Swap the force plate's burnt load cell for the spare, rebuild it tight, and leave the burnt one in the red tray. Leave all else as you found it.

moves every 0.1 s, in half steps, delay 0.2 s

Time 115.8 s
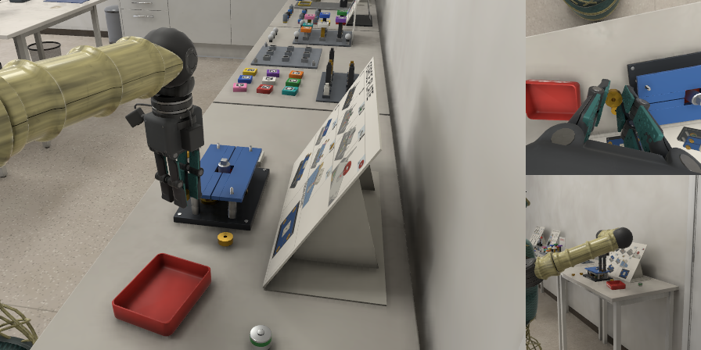C530 R465611419500600501567499575023e412544311

R500540500500592500500e504502505
R500540500502590499500
R498542501502570499500
R498542501500534500500
R500536500
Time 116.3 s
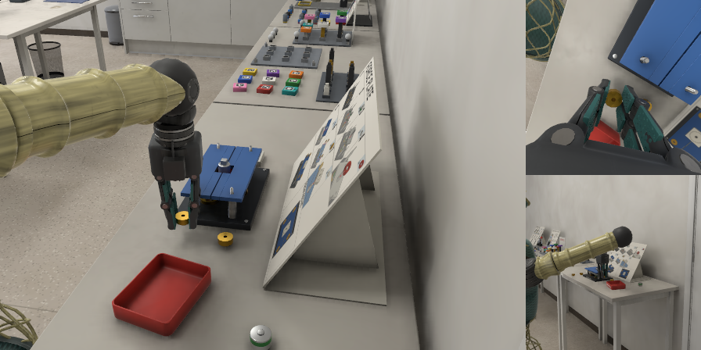C530 R465622418500600500600500497023e412542313

R500524500
R500512500
hold
hold
R500500500
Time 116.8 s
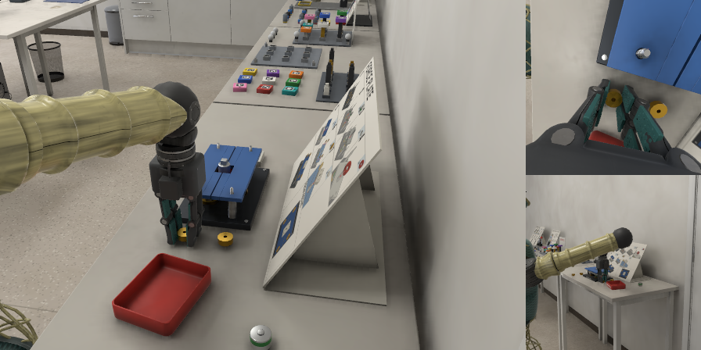C530 R464630418500600499598500482023e414544314

hold
hold
hold
R500500500500500500519
hold
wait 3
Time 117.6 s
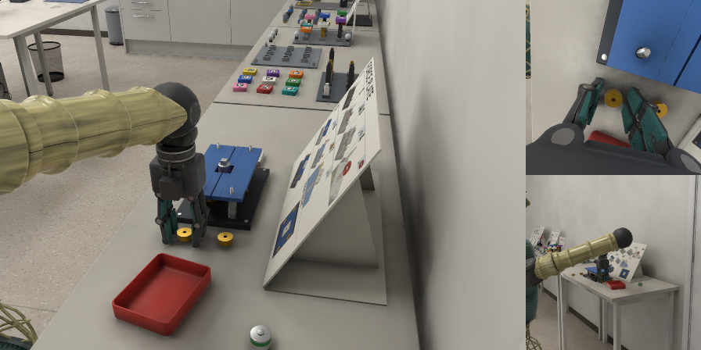C530 R465631418500600500598500482042e414544314

hold
R498478501
R498454501500500497484
R491440502498500483500
R481438506495500467500
R467448510492500457500
R454464514490500448500e469442503
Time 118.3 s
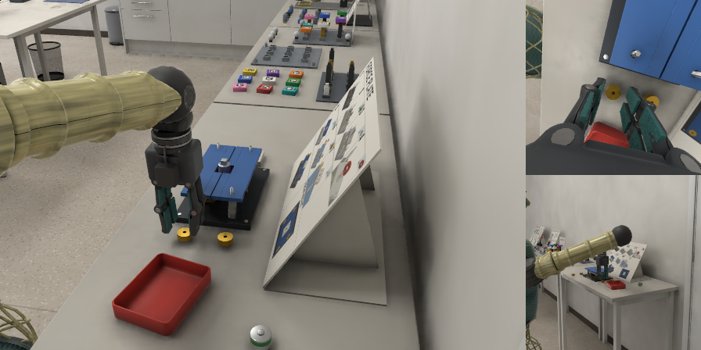C530 R464623418505600499598494482028e411540313

R446480517490500445500
R445488521491500447500
R454494535490500448500
R465500549488500447500e531458597
R484506558490500445500e548472623
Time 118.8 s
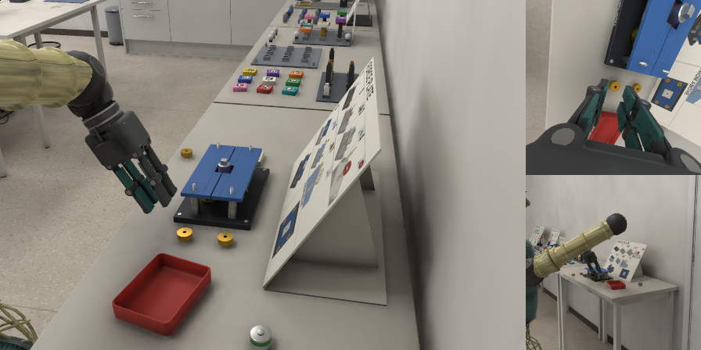C530 R452613422551586491584449484026e404524316

R500512561491500447500e555486640
R510512563491500447500
R515512563490500445500
R517512565490502445500
R518512564490502445500
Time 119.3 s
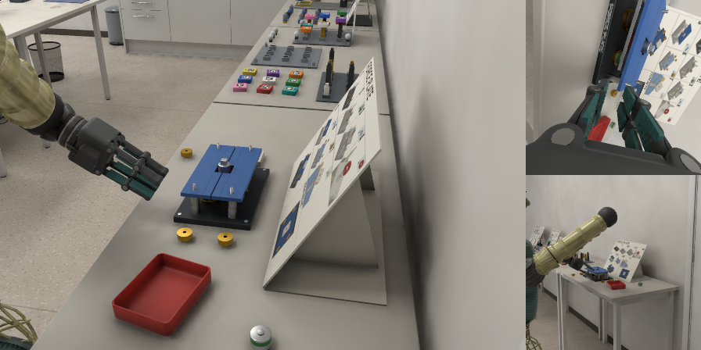C530 R449615437586549485548413491026e415517349

R518512564491500450500
R520514562493500458500
R525516550495502476500e502518604
R527516535e486494578
R517506517499500498500e481480548
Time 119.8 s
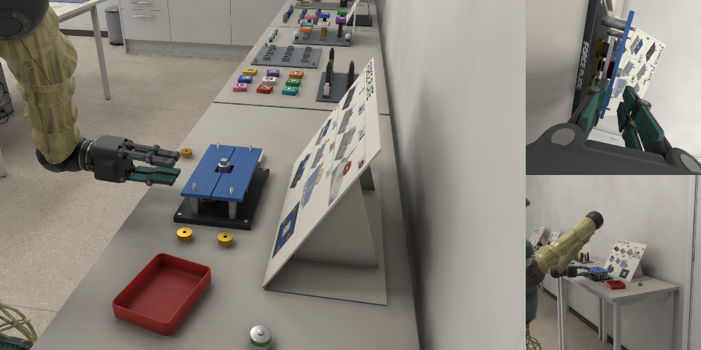C530 R453618454598504483504400498026e424524391

R507502505e484480524
Re491488511
R502500499
hold
hold
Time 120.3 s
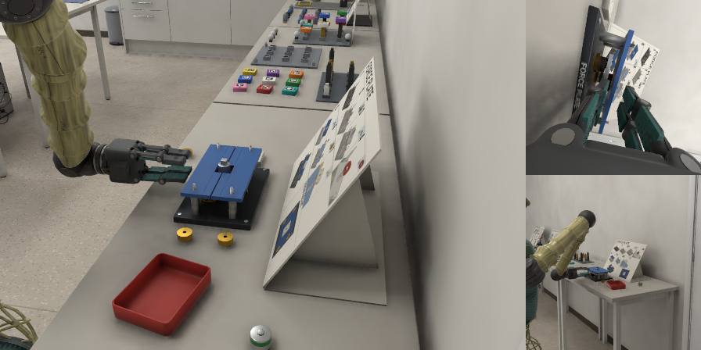C530 R457620459598499483499400500026e420521404

hold
hold
hold
R502500499
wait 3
R516500497
R533502492
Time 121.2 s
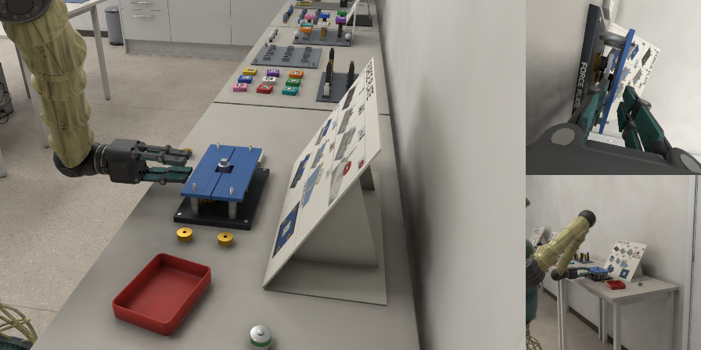C530 R458620459598500483500400500026e420521403

R535502491
R527500495
R514498498
hold
hold
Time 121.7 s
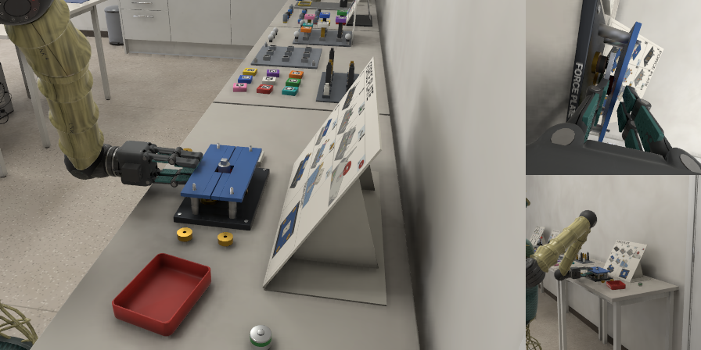C530 R465620458598500483500400500026e421521401

R500500500500500500474
hold
hold
hold
hold
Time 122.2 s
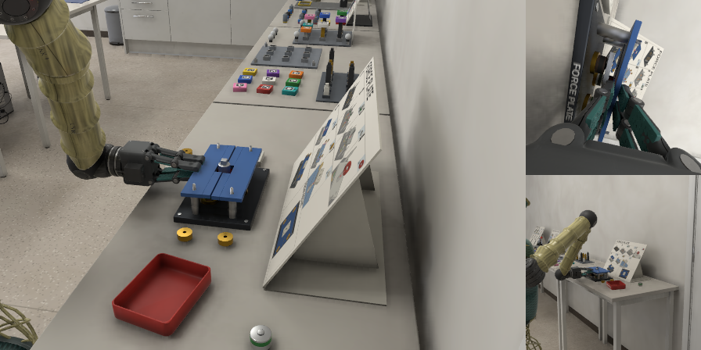C530 R465620457598500483499400500008e421521401

hold
R498488501
R498476501
R499468498
R496468501e482472494
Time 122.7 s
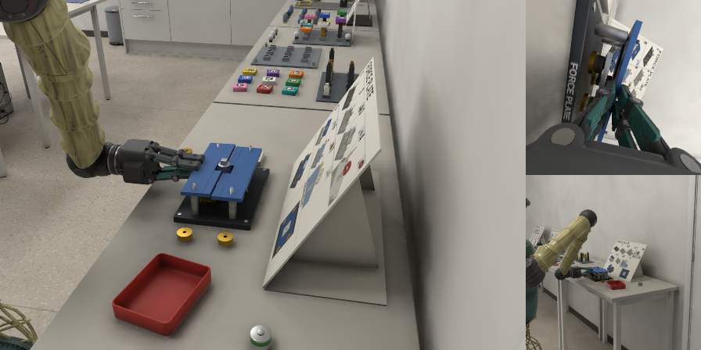C530 R465618458598500483500400500008e420520400

R478464506e461452526
R460466508500500503500e454446529
R458476510503500519500e470456484
R470492505507502539500
R479500500508500549500
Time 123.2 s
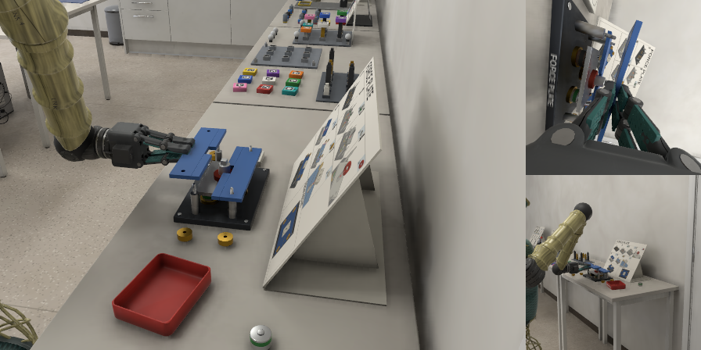C530 R459610459599503483503400500008e413510402

R479500503510500552500
R478500506510500552500
R483502504510498555500
R483504504510498555500
R481504503510500555500
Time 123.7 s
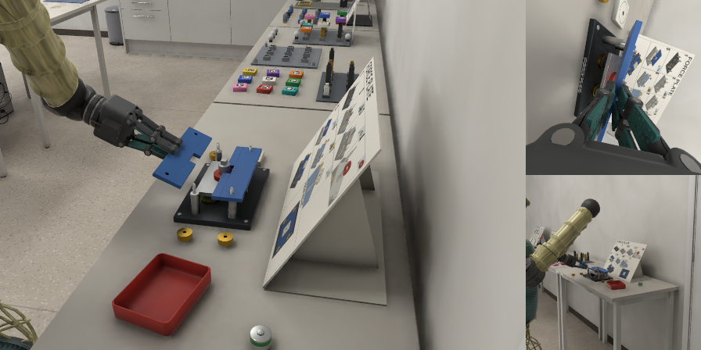C530 R453610460587547484546412491008e411505380

R489508502510500555500
R498514501510500555500
R503518500510500555500
R506518500510498552500e533566443
R506518500510498552500
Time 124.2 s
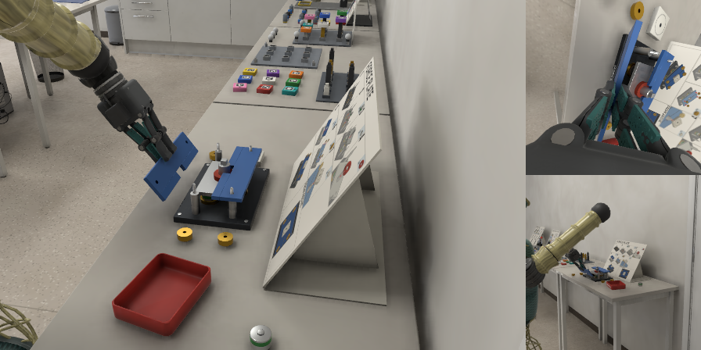C530 R450613460552585490583447485008e414511359

R506520498509500553500
R504522499509500550500
R503522500508500540500
R500512500504500523500
hold
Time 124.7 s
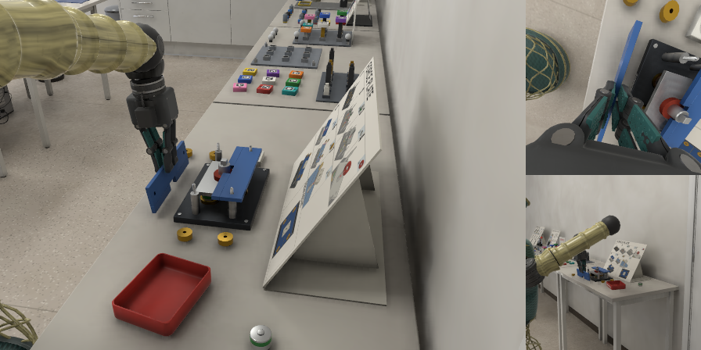C530 R450618460507600499598493483008e422529348

hold
R500500500
R502502499501500502500
hold
R500500500
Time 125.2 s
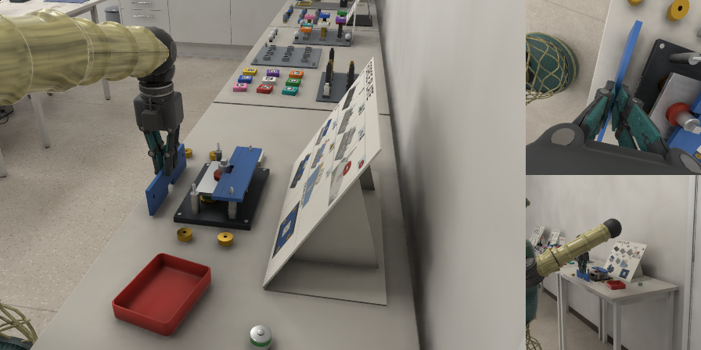C530 R450619460501600500598499483008e424533347

R500502500
R500506500
R500506500
R498506501
R498498501
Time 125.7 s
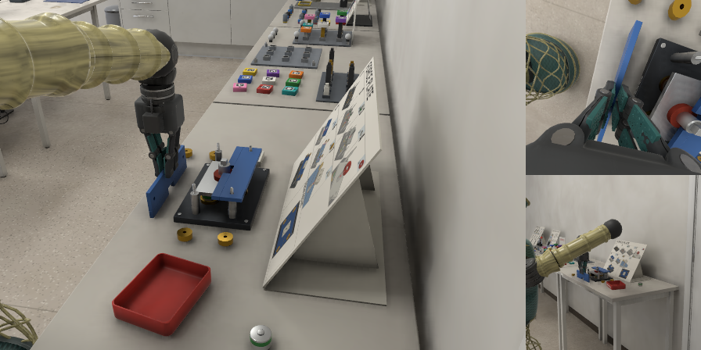C530 R450620460500600500598500482008e424534346

hold
hold
R500500500
hold
hold
R500500500500500500520
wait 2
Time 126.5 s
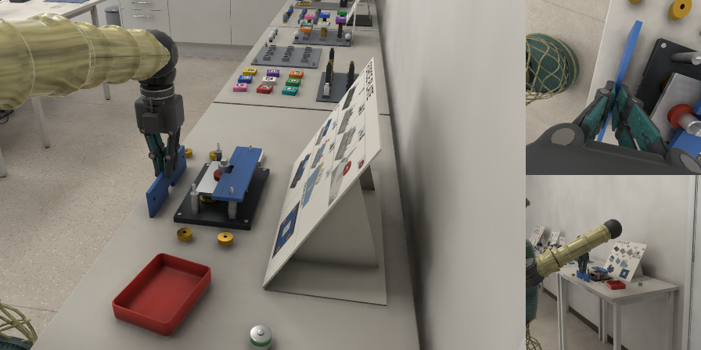C530 R450620460500600500598500483008e424534346

hold
hold
hold
hold
R498476501
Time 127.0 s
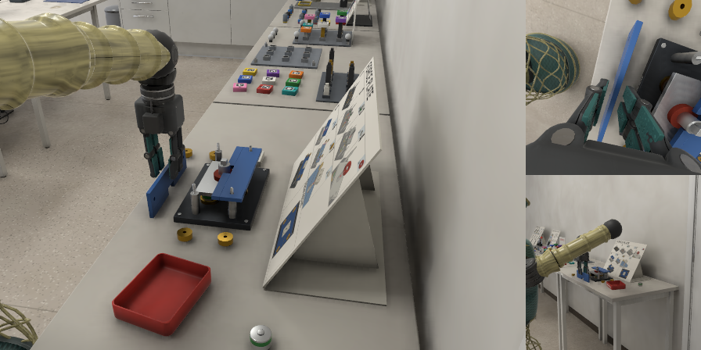C530 R450620460500600500598500483028e424534346

R501452502500500500540
R511434501499502498540
R527432503498502501540
R556452507498500501528
R583478510
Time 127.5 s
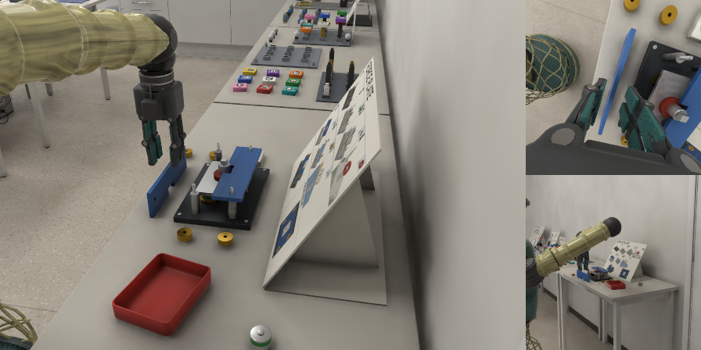C530 R451611460501600500598499482044e422530346

R596494510
R597500511
R597502511
R593508510
R575524507500500497500
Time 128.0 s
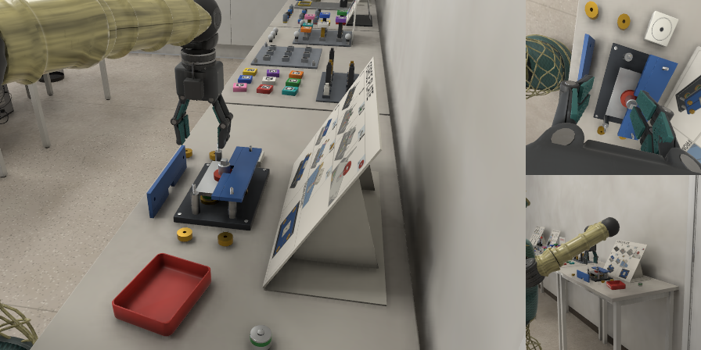C530 R473604462499600500598501482072e425532353

R549540505
R524546503
R507542502
R500532500
R500520500
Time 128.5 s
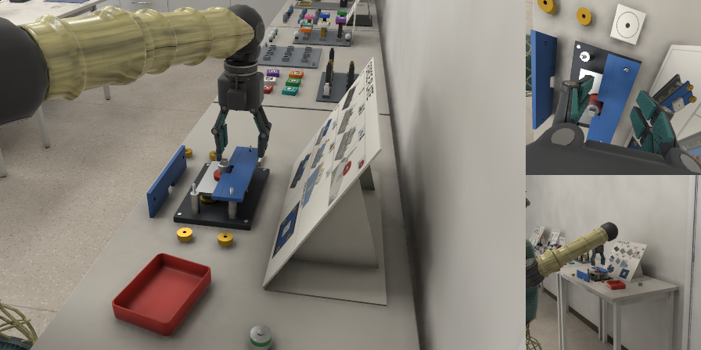C530 R490611464499600500598501482072e430540361

R498510501
R498504501
hold
R500500500500500500477
hold
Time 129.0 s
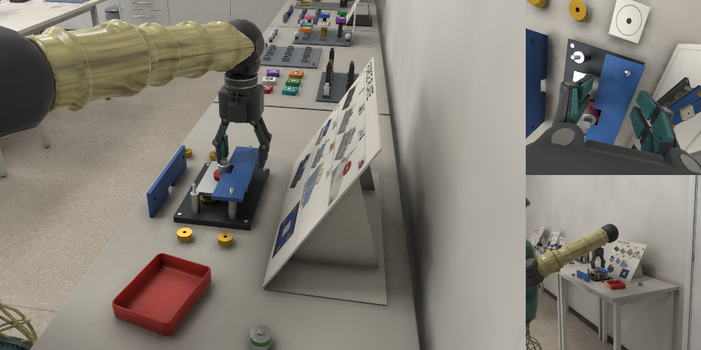C530 R490616464500600500598500482072e431542361

hold
hold
hold
hold
R498488501500500500490
R498474501
